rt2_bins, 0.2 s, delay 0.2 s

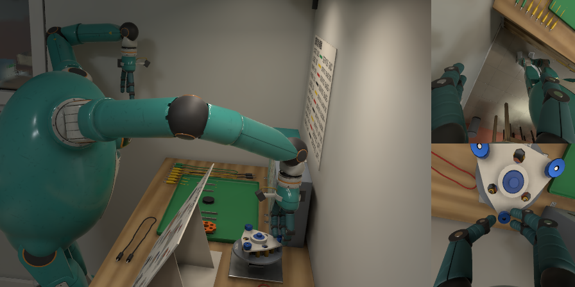R 507 -465 102, 0 0 -100, 18 98 0, 23, tips 0 -21 146, 12 20 147, -12 19 147. L 253 375 298, 0 0 -100, 0 -100 0, 126, tips 0 75 145, 12 -74 147, -12 -74 147. Base. Camera -59 -1386 691, 35 88 -31, 94 -34 7

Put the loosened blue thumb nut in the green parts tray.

0 128 129 128 129 129 46 207 128 128 128 128 128 128 128 128 128 128 128 128 128 128 128 0 128 128 128 128 128 128 128 128 128 128 128 128
